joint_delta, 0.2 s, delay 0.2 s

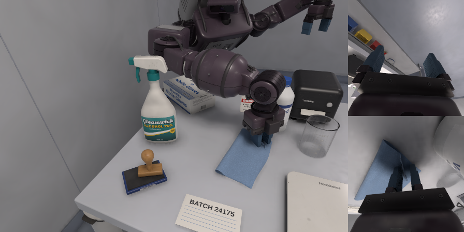R joints 131 64 -84 66 -79 82 -144, 907 -250 16, -1 9 -100, 9 99 9, 21. L joints 82 119 -11 133 -58 92 -126, 553 315 194, 0 0 -100, 0 100 0, 94. Torso joints 21. Camera 1266 -631 422, -80 26 -55, 35 93 -7

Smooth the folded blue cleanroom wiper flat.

R500484524472535514463500 L499499502500499501501500
